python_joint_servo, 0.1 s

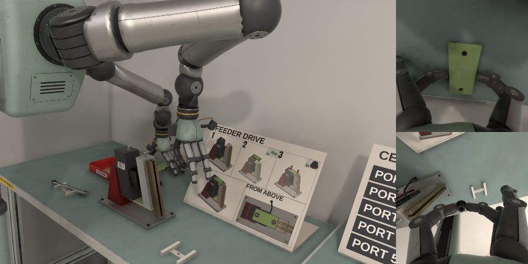R joints 113 55 -127 137 -68 -4 -94, 364 -259 215, 0 0 -100, -17 -99 0, 14, tips 0 -18 129, 23 79 145, 0 14 131, -23 78 145. L joints 70 6 -109 29 -62 8 36, 647 175 1, 0 -1 -100, -14 99 -1, 48, tips 0 34 129, 23 -103 129, 0 -32 131, -23 -101 131. Torso joints 808. Base. Camera -307 -938 598, 70 66 -28, 70 -71 6
right.servo_j([1.978, 0.965, -2.220, 2.386, -1.193, -0.066, -1.635])
right.gripper.move(0.014)
right.move_thumb(0.000, -0.018, 0.129)
right.move_index(0.023, 0.079, 0.145)
right.move_middle(0.000, 0.014, 0.131)
right.move_ring(-0.023, 0.078, 0.145)
left.servo_j([1.229, 0.105, -1.899, 0.505, -1.086, 0.136, 0.634])
left.gripper.move(0.048)
left.move_thumb(0.000, 0.034, 0.129)
left.move_index(0.023, -0.103, 0.129)
left.move_middle(0.000, -0.032, 0.131)
left.move_ring(-0.023, -0.101, 0.131)
torso.move(0.808)
base.move(0.000, 0.000, 0.000)

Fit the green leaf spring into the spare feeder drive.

right.servo_j([1.978, 0.963, -2.220, 2.383, -1.193, -0.064, -1.636])
right.gripper.move(0.000)
right.move_thumb(0.000, -0.011, 0.126)
right.move_index(0.023, 0.080, 0.145)
right.move_middle(0.000, 0.004, 0.125)
left.servo_j([1.224, 0.101, -1.902, 0.495, -1.081, 0.140, 0.630])
left.move_thumb(0.000, 0.033, 0.130)
left.move_index(0.023, -0.103, 0.128)
left.move_middle(0.000, -0.031, 0.131)
left.move_ring(-0.023, -0.104, 0.128)
